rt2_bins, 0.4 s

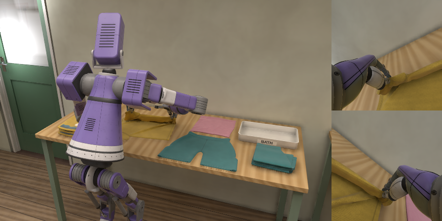R 545 -163 73, 29 3 -96, 95 14 29, 0, tips 14 37 125, 20 50 125, 4 47 126, -12 47 122. L 484 112 96, 17 6 -98, -92 -35 -18, 0, tips 16 -48 121, 23 -58 126, 3 -53 125, -12 -49 122. Base. Camera -1120 -777 879, 85 34 -39, 36 -93 -1

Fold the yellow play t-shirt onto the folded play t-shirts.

0 115 126 118 130 114 128 255 128 128 128 128 128 128 128 128 128 128 128 128 107 126 110 133 111 144 255 128 128 128 128 128 128 128 128 128 128 128 128 128 128 128
